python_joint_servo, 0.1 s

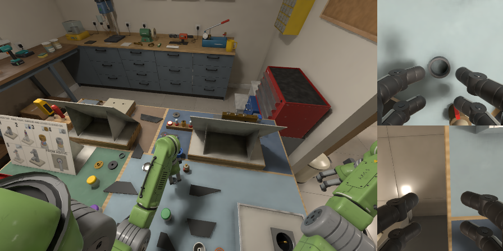R joints 43 3 76 35 119 149 -14, 431 -520 170, 0 0 -100, 0 100 0, 44, tips 18 -30 146, 18 30 147, -18 30 147, -18 -30 147. L joints -9 -28 52 93 108 162 -32, 389 150 73, 0 0 -100, 85 52 0, 31, tips 18 24 147, 18 -24 146, -18 -24 147, -18 24 147. Torso joints 757. Base. Head 11 47. Camera 112 14 763, 67 13 -73, 19 -98 0
right.servo_j([0.744, 0.046, 1.324, 0.604, 2.077, 2.600, -0.238])
right.gripper.move(0.044)
right.move_thumb(0.018, -0.030, 0.146)
right.move_index(0.018, 0.030, 0.147)
right.move_middle(-0.018, 0.030, 0.147)
right.move_ring(-0.018, -0.030, 0.147)
left.servo_j([-0.153, -0.487, 0.914, 1.622, 1.882, 2.822, -0.556])
left.gripper.move(0.031)
left.move_thumb(0.018, 0.024, 0.147)
left.move_index(0.018, -0.024, 0.146)
left.move_middle(-0.018, -0.024, 0.147)
left.move_ring(-0.018, 0.024, 0.147)
torso.move(0.757)
base.move(0.000, 0.000, 0.000)
head.move(0.194, 0.820)

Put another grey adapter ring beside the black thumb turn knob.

right.servo_j([0.745, 0.045, 1.325, 0.603, 2.077, 2.601, -0.239])
right.gripper.move(0.045)
right.move_index(0.018, 0.031, 0.147)
right.move_middle(-0.018, 0.031, 0.147)
right.move_ring(-0.018, -0.031, 0.147)
left.servo_j([-0.151, -0.456, 0.829, 1.662, 1.920, 2.782, -0.520])
left.move_index(0.018, -0.023, 0.147)
